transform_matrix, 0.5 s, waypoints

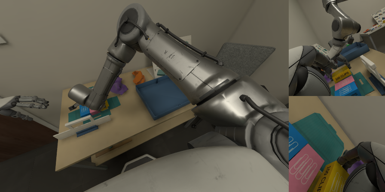R 590 108 63, 4 -27 -96, 99 12 0, 88, tips 10 -2 134, 27 102 136, 8 102 136, -11 47 60. L 547 401 152, -12 -50 -86, -10 86 -49, 104, tips 9 10 133, 25 -112 135, 6 -112 136, -11 -113 131. Base. Camera 127 -24 587, 59 -23 -78, -36 -93 0
right matrix: -0.115 0.993 0.036 0.590 0.955 0.120 -0.270 0.108 -0.272 0.004 -0.962 0.063; gripper: 0.088; thumb: 0.010 -0.002 0.134; index: 0.027 0.102 0.136; middle: 0.008 0.102 0.136; ring: -0.011 0.047 0.060
left matrix: -0.988 -0.098 -0.123 0.547 -0.024 0.864 -0.504 0.401 0.155 -0.495 -0.855 0.152; gripper: 0.104; thumb: 0.009 0.010 0.133; index: 0.025 -0.112 0.135; middle: 0.006 -0.112 0.136; ring: -0.011 -0.113 0.131
base: 0.000 0.000 0.000

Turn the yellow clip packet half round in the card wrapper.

right matrix: -0.102 0.994 0.030 0.592 0.956 0.106 -0.272 0.112 -0.274 0.001 -0.962 0.038; gripper: 0.074; thumb: 0.002 0.027 0.133; index: 0.026 0.089 0.138; middle: 0.007 0.087 0.135
left middle: 0.006 -0.112 0.135
base: 0.000 0.000 -0.001
